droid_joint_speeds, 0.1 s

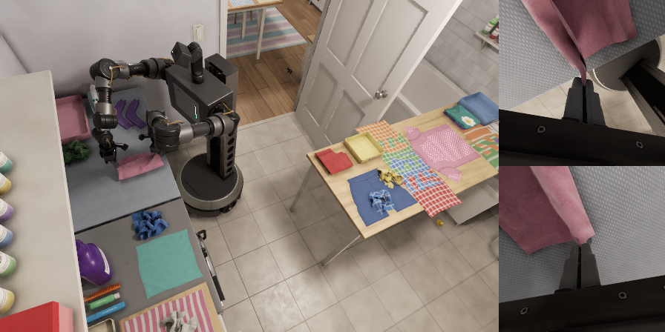R joints 120 -1 -135 84 -37 31 -149, 590 -30 948, 6 14 -99, 50 86 15, 2. L joints 115 5 -108 127 -63 11 150, 368 55 937, 0 1 -100, -88 -48 0, 2. Torso joints 680. Base. Camera 761 973 2238, -45 -34 -83, -71 70 9

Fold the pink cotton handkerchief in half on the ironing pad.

[-0.02, 0.31, 0.00, 0.36, 0.15, -0.34, -0.04, 0.98, -0.08, -0.21, 0.02, -0.11, 0.00, -0.05, 0.10, 0.97, 0.000, 0.000, 0.000, 0.00]
